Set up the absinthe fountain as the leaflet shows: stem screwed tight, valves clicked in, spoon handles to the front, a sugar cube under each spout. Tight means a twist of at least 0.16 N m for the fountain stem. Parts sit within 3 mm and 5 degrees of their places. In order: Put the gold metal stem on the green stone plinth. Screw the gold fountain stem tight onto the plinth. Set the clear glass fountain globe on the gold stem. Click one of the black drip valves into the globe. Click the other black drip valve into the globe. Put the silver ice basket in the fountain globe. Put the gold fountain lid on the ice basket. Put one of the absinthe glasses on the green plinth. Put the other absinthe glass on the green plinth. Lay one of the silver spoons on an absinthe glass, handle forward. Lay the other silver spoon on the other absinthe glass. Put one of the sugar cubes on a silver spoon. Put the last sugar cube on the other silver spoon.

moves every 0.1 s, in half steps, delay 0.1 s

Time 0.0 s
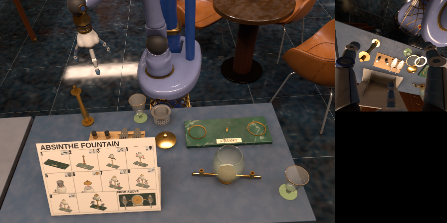C548 R414687496500600500599500484142t500418647i571541647m429541647e472623553

hold
R500496500
R500486500e500486500
R500472500e500470500
R500458500e500458500
R500448500e500456500
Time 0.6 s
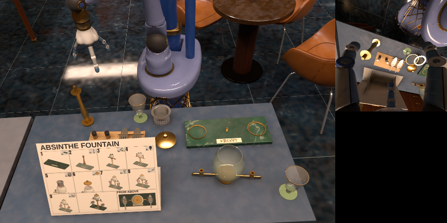C548 R414682496500600500599500484142t500418647i571541647m429541647e472618553

R500446500e500456500
R500454500e500458500
R500458500e500458500
R500458500e500458500
R500458500e500458500
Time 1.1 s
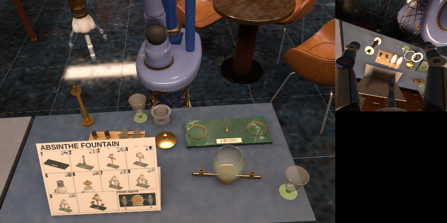C548 R414669496500600500599500484142t500418647i571541647m429541647e472607553

R500458500e500458500
R500460500e500458500
R500458500e500458500
R500458500e500458500
R500460500e500458500
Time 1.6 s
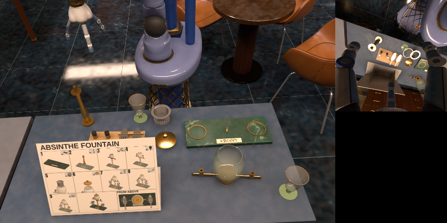C548 R414658496500600500599500484142t500418647i571541647m429541647e472595553

R500468500e500458500
R500484500e500472500
hold
hold
hold
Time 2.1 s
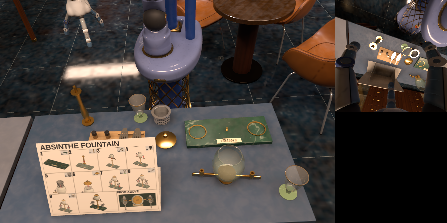C548 R414654496500600500599500484142t500418647i571541647m429541647e472590553

hold
hold
R501500496500504500500
R501500489500510500500
R503500482499518498500
R505502477497522499500
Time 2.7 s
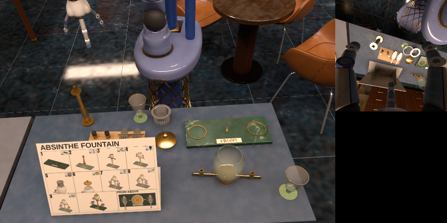C548 R414654494501600500597499476142t500418647i571541647m429541647e472590551

R505504471497528499500
R505504465497534499500
R504504463497536499500
R505504465497536499500
R505506465497536499500
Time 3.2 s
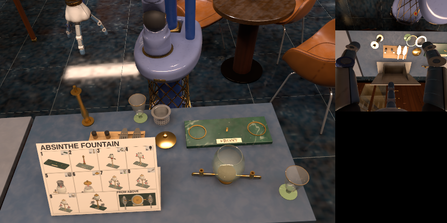C548 R416655485501600498586498448142t500418647i571541647m429541647e472590545

R504506463497536499500
R506506462497536499500
R506504462496536499500
R506504466496534499500
R506504466497536499500
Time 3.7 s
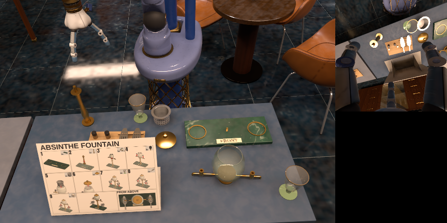C548 R417656476501600495566496425142t500418647i571541647m429541647e471591539

R505504465497536499500
R506504462497534499500
R507506464496534499500
R505506465496536499500
R505506465497536497500
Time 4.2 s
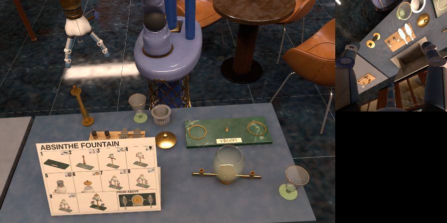C548 R419658465500600492535493407142t500418647i571541647m429541647e472593532

R506504462497536497500
R506504460497536497500
R506504460494534496500
R506508460494534496500
R508508460494534496500
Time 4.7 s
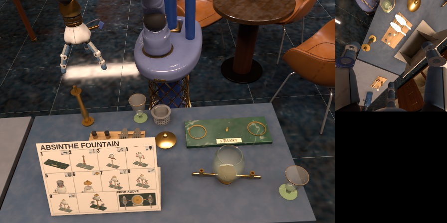C548 R420659455500599489502489401142t500418647i571541647m429541647e472595524

R507508458494534494500
R504506456494536494500
R503506459494536494500
R507506458494534494500
R507508458494534494500
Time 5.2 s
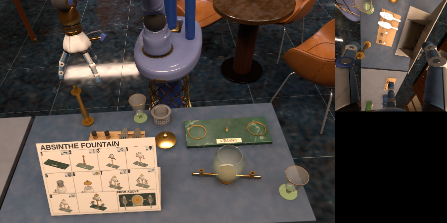C548 R422661444501599485472486405142t500418647i571541647m429541647e472598518

R507508458494536496500
R508506460494534496500
R508506460494534494500e509516472
R505506458494534494500
R507508458494536494500
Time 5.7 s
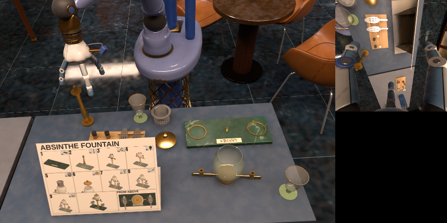C548 R424663432501598480440484422142t500418647i571541647m429541647e473603508

R508508460494536494500
R506508460494534496500
R505508458494534496500
R504508456494534494500
R506510456493534492500
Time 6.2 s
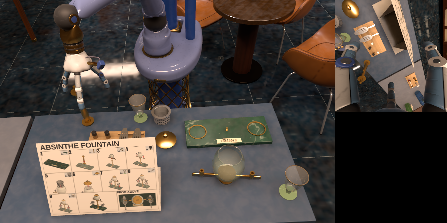C548 R426665420499597475417485446142t500418647i571541647m429541647e474608501

R506514456493534492500
R508514455492534490500
R510514454492534488500
R508514455492532488500
R508516453494532487500
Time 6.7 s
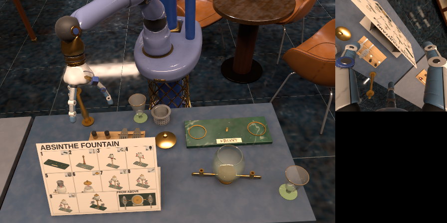C548 R428669408499595470403492475142t500418647i571541647m429541647e473615494

R508518453494532487500
R506518454492532490500
R506514456492534490500
R508512455492534488500
R506514456492532488500
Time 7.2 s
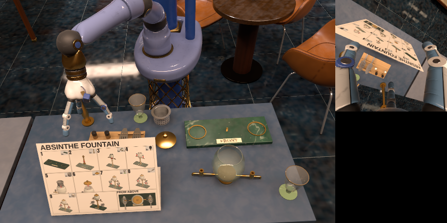C548 R430674395500594465400502507142t500418647i571541647m429541647e471623487

R508514455492532488500
R508514453492534490500
R508514453492532490500
R506514460492528490500
R504510467493524492500
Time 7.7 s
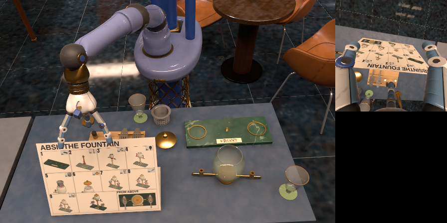C548 R432677383498592460407513535142t500418647i571541647m429541647e468633481

R503506476496518493500
R503504482496512495500
R501504489
hold
R500498500500500500500
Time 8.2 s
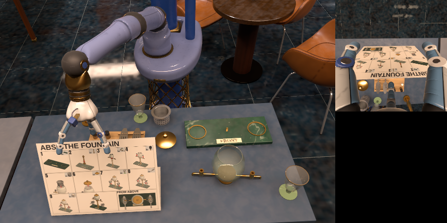C548 R433679379497591458412517544142t500418647i571541647m429541647e465637479

hold
hold
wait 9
R498498507501496502500t500503500i498499500m502499500
R497496516501490504500t500508500i493496500m507496500
R494492525504484505500t500512500i490494500m510494500
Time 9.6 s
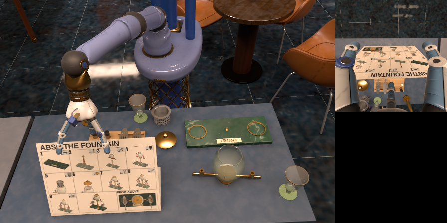C548 R432678380497591458411516542142t500420647i569540647m431540647e467635480

R490492533506480506500t500510500i491495500m509495500
R487490542507474508500t500508500i491495500m509495500
R489488548508470510500t500506500i491495500m509495500
R487486551508468512500t500505500i491495500m509495500e515468518
R485488551510466511500t500506500i491495500m509495500
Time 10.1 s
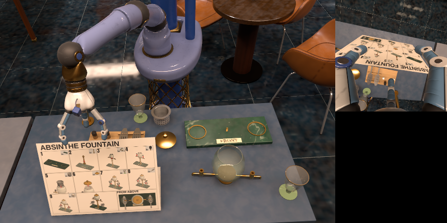C548 R430676390499593463403508521111t500435647i554531647m446531647e470626485

R485488549510466511500t500507500i491495500m509495500
R483488550510468511500t500507500i497498500m503498500
R484488552509468509500t500508500i497498500m503498500
R484490554509468509500t500505500i500500499m500500499
R485488556508468512500i490494499m510494499
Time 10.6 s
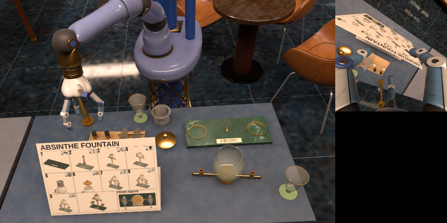C548 R426673403500595469400498493093t500444647i546527647m454527647e471620490

R488486552508468512500t500498500i499499500m501499500
R488486552510466511500t500503499i499500500m501500500
R484490552509466509500
R481496551509468508500t500503500i501501500m499501500
R477500552509466508500
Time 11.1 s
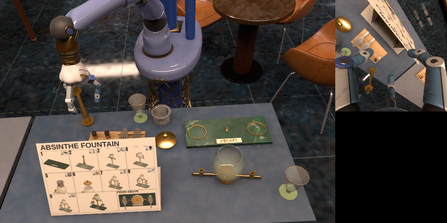C548 R422670417499597476408490463085t500448646i543525647m457525647e472612497

R476504548508466506500
R473506547508466504500
R472508547508466504500
R472508549508464504500
R474506549506466504500e494492513
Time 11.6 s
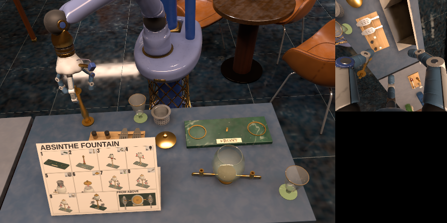C548 R414672432501598482427488432085t500449647i543525647m457525647e468607504

R473506547506466504500e493492511
R473506545508466506500
R472506547508466506500
R472508549508466504500
R470506550508464504500
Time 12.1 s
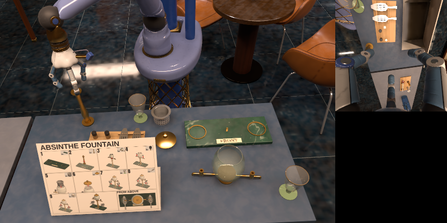C548 R407674445501599488453490412085t500449647i543525647m457525647e465604508

R470506550508464504500
R472508547506466504500
R475506546506466504500
R477506546508466504500
R482512540506466504500
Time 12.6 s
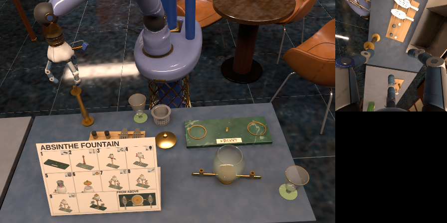C548 R400676458501600494485494401085t500449647i543525647m457525647e462602512

R484520533503466503500
R486524528503464501500
R487528525503464501500
R491528524503466501500
R492528526503464501500
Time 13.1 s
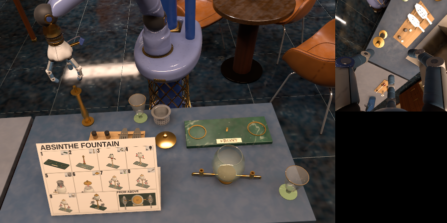C548 R395682466500600497518497402085t500449647i543525647m457525647e460601515

R492526526503464501500
R490526527503466501500
R492528526503464501500
R491526522501466502500
R492522520500470500500
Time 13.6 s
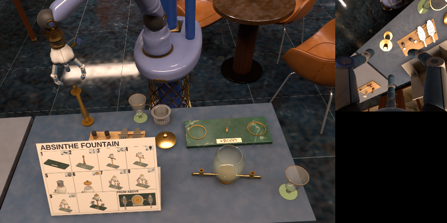C548 R393689473500600499549499413085t500449647i543525647m457525647e457601517

R491518518502476499500
R494514513503482501500
R497510509501486502500
R499504504500492500500
hold
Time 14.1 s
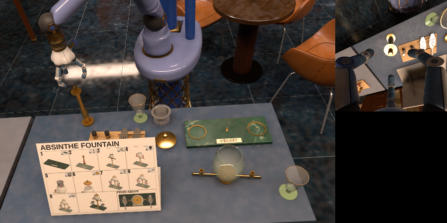C548 R391693477500600500564500423085t500449647i543525647m457525647e456601518

R500500500
hold
Rt500503500i498498500m502498500
R498506501t500508500i493496500m507496500
R498512501t500501500i499499500m501499500
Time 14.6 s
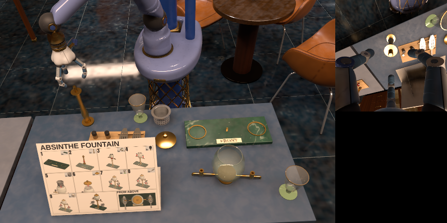C548 R391694477500600500565500424083t500451647i543525647m457525647e456601517

R500520500t500507499i490494499m510494499
R500526500t500502500i498499500m502499500
R500534500t500505500i496498500m504498500
R500542500t500502500i498499500m502499500e496512482
R501544502t500511498i486492497m514492497
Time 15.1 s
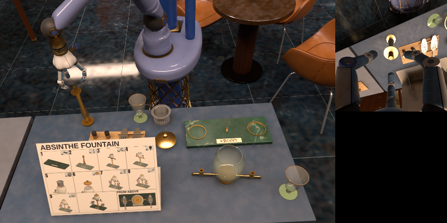C548 R391701477500600500565500424068t500458647i536521646m464521646e454603515

R498542501t500502500i498499500m502499500
R500536500t500505499i494497499m506497499
R500530500t500497501i505503501m495503501
R498522501i504502501m496502501
R498516501
